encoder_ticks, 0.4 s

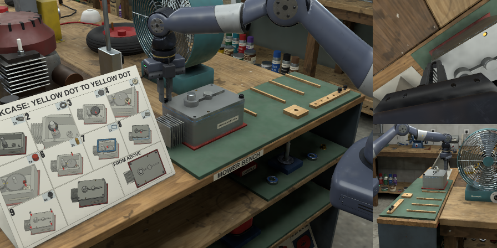R joints -14 61 37 0 82 44, 675 158 123, 0 0 -100, -49 -87 0, 12. Torso joints 528. Base. Camera -48 1046 653, 52 -71 -48, -81 -59 0
1885,2745,2467,2047,2979,2545,12,528,0,0,2048

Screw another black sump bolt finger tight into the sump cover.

1885,2747,2464,2047,2981,2593,0,528,0,0,2048
